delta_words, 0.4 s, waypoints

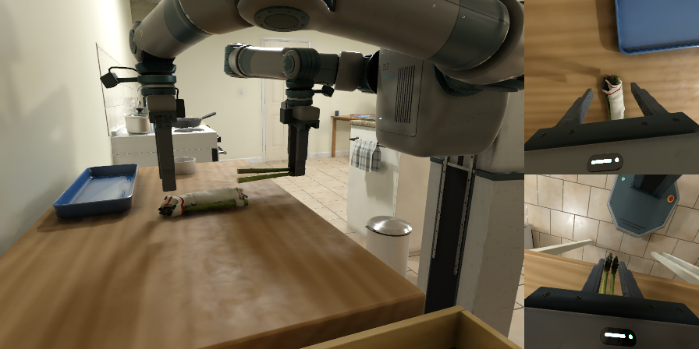R 87 184 796, -2 99 12, 32 12 -94, 35. L -198 159 616, 0 100 0, -36 0 93, 90. Base. Camera 235, 0 24 97, 100 2 0

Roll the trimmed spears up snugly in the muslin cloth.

R left 38 away 52 tipaway 0 close 2 L right 1 tipaway 0
